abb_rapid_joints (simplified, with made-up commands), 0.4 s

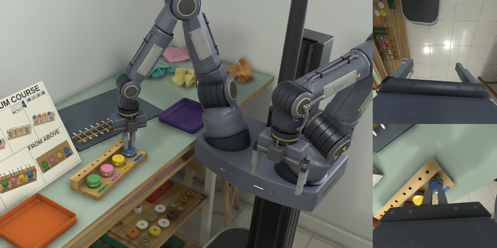R joints -13 18 -51 123 -4 33 -93, 310 -378 60, 0 0 -100, -88 47 0, 12. L joints -13 8 1 100 -20 78 19, 396 204 264, 0 0 -100, 0 100 0, 110. Torso joints 504. Base. Camera 1292 570 977, -69 -50 -52, -61 79 5
T_ROB_R: MoveAbsJ [-13.1,18.3,-50.8,123.4,-4.2,33.0,-93.3], v10, fine, tool0;
T_ROB_R: g_MoveTo 12.2;
T_ROB_L: MoveAbsJ [-13.1,8.3,1.1,99.8,-20.0,77.9,19.4], v10, fine, tool0;
T_ROB_L: g_MoveTo 110.0;
Set_torso [504.3];
Set_base [0.0,0.0,0.0];

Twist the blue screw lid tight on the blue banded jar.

T_ROB_R: MoveAbsJ [-9.4,21.3,-48.4,124.0,-0.8,29.5,-94.6], v40, fine, tool0;
T_ROB_L: MoveAbsJ [-13.1,8.5,1.1,99.6,-20.1,78.0,19.6], v10, fine, tool0;
